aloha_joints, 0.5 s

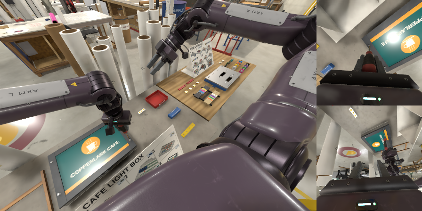R joints -26 116 35 101 -46 53 67, 511 -248 1310, 16 69 -71, -97 23 0, 47. L joints 107 8 -108 98 -72 14 149, 426 -26 1095, 0 0 -100, 51 86 0, 29. Torso joints 872. Base. Head -32 50. Camera 122 -43 1578, 54 -34 -77, -53 -85 0
[1.874, 0.144, -1.883, 1.715, -1.257, 0.250, 2.602, 0.26, -0.451, 2.021, 0.603, 1.755, -0.805, 0.932, 1.169, 0.42, 0.872, 0.000, 0.000, 0.000, -0.557, 0.879]

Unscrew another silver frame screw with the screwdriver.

[1.939, 0.122, -1.951, 1.725, -1.181, 0.307, 2.077, 0.00, -0.449, 2.022, 0.603, 1.755, -0.807, 0.934, 1.169, 0.42, 0.871, 0.000, 0.000, 0.000, -0.557, 0.879]
